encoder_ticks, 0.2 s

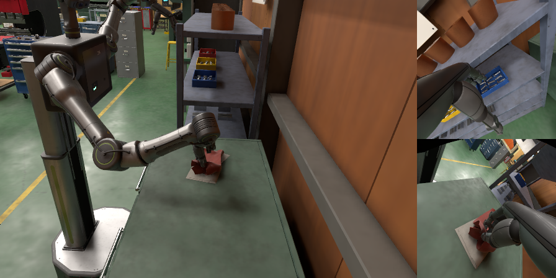R joints 42 42 72 84 -111 -89, 667 -410 1136, 18 9 -98, -26 97 4, 0, tips 18 55 147, 28 74 148, 7 70 148, -12 51 67, -26 49 61. L joints 42 117 130 111 -78 48, 401 408 1498, 0 0 -100, -100 0 0, 114, tips 18 13 147, 25 -124 148, 5 -125 149, -15 -125 145, -33 -123 122. Torso joints 896. Camera 681 -1287 1707, 0 88 -47, 100 2 5
2531,2531,2872,3006,788,1034,0,18,55,147,28,74,148,7,70,148,-12,51,67,-26,49,61,2527,3383,3522,3311,1161,2593,114,18,13,147,25,-124,148,5,-125,149,-15,-125,145,-33,-123,122,896

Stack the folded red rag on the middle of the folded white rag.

2534,2529,2859,3005,784,1041,0,20,74,139,26,66,146,7,61,144,-12,51,67,-25,48,61,2530,3380,3522,3311,1157,2594,114,18,13,147,25,-124,148,5,-124,149,-15,-125,145,-33,-123,122,896
